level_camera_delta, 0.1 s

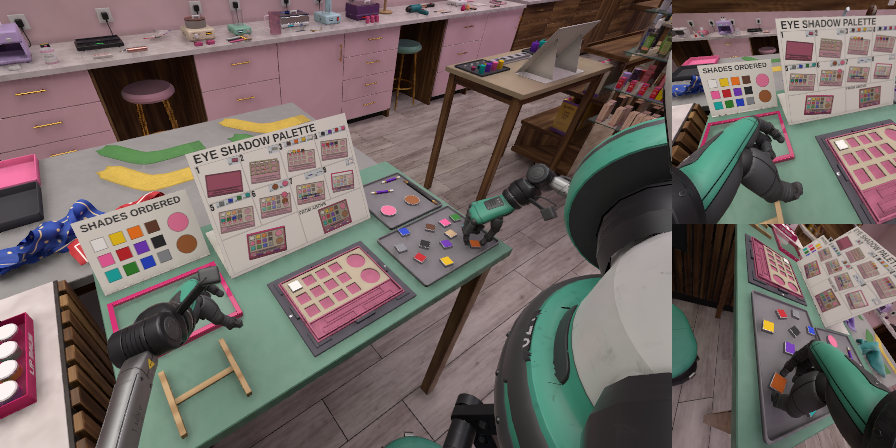R 388 639 675, 0 100 0, -100 0 1, 13, tips 15 27 125, 15 67 125, 6 43 74, -10 40 66, -21 39 59. L -189 551 391, 46 82 34, 60 0 -80, 45, tips 15 -6 124, 15 -87 126, 6 -44 74, -10 -40 66, -22 -39 59. Base. Camera 658, 2 66 75, 100 -3 0

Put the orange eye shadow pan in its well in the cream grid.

R500501500500500500487t500501500i500499500m500500500r500500500l500500500 L500500500t500500500i500500500m500500500r500500500l500500500
